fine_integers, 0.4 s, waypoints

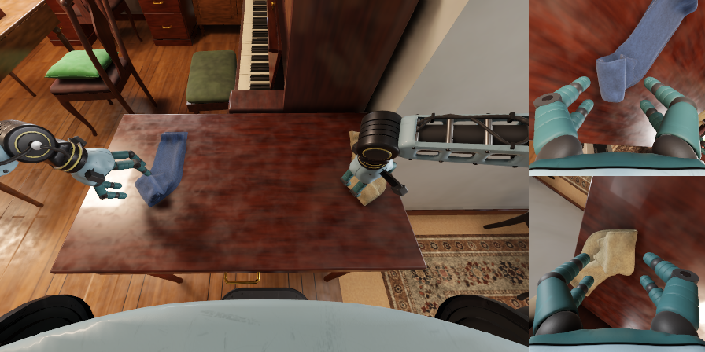R 419 -267 214, 18 -31 -93, -46 81 -36, 70, tips 18 -43 131, 19 43 131, -19 43 131, -19 -43 131. L 418 349 214, 22 -29 -93, 57 -74 36, 70, tips 19 43 131, 19 -43 131, -19 -43 131, -19 43 131. Base. Head 0 58. Camera 121 1 706, 53 0 -85, 0 -100 0
41860,-26704,21447,-7716,28960,-5422,7003,1812,-4330,13144,1857,4293,13100,-1857,4275,13079,-1857,-4296,13100,41751,34920,21361,26370,9040,1674,6982,1872,4303,13062,1857,-4298,13065,-1857,-4314,13063,-1857,4302,13063,0,0,0,-1,10128

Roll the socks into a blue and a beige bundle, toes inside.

41614,-26211,21505,-7633,28641,-6347,7027,1814,-4416,13122,1857,4293,13095,-1857,4316,13055,-1857,-4296,13027,41432,35379,21392,25743,8855,1910,7014,1872,4358,13042,1857,-4291,13068,-1857,-4307,13067,-1857,4290,13065,-1,10,1,-5,10128
